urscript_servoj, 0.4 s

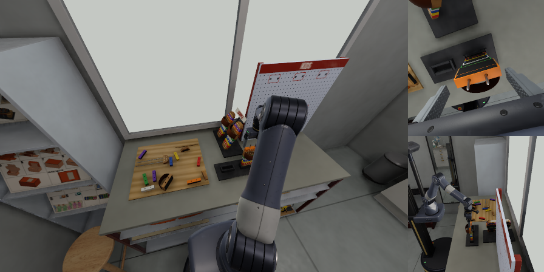R joints 30 47 68 0 65 -30, 523 -273 242, -1 0 -100, -1 -100 0, 103. Torso joints 592. Base. Head -12 43. Camera 23 135 843, 72 -15 -68, -20 -98 0
servoj([0.5300, 0.8216, 1.1905, -0.0082, 1.1332, -0.5178])
rq_move(16)
set_torso([0.592])
set_base([0.000, 0.000, 0.0000])
set_head([-0.2047, 0.7493])

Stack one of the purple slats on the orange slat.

servoj([0.3577, 0.7522, 1.2131, -0.0992, 1.2466, -0.0969])
rq_move(28)
set_base([0.000, 0.000, 0.0001])
